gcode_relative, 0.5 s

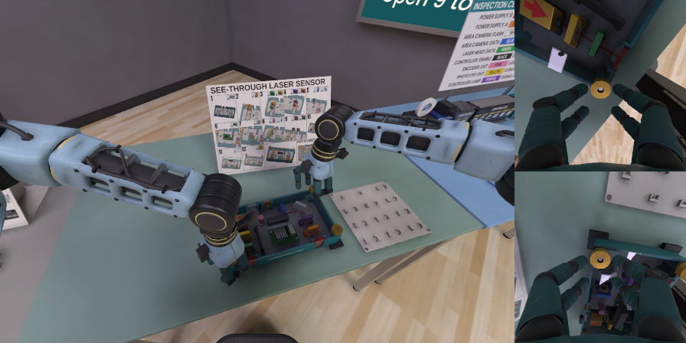R 502 -151 76, -4 8 -100, -90 -44 0, 33, tips 18 -25 131, 19 25 131, -19 24 131, -19 -24 131. L 293 74 75, -6 7 -100, -73 -68 0, 33, tips 19 25 131, 19 -24 131, -19 -25 131, -19 25 131. Base. Head 0 47. Camera 134 0 548, 68 0 -73, 0 -100 0

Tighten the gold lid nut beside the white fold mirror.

T1 G91 G1 X-1.0 Y-1.3 Z-2.7 A0.0 B0.1 C4.6 S22.5
T1 M100 (thumb) 0.0 6.1 0.0
T1 M100 (index) 0.0 -4.5 -0.8
T1 M100 (middle) 0.0 -5.2 0.0
T1 M100 (ring) 0.0 6.1 0.0
T2 G91 G1 X-2.1 Y-1.4 Z-1.4 A0.0 B0.0 C6.4 S22.2
T2 M100 (thumb) 0.0 -4.1 0.0
T2 M100 (index) 0.0 5.9 -0.2
T2 M100 (middle) 0.0 3.5 -0.2
T2 M100 (ring) 0.0 -4.3 0.1
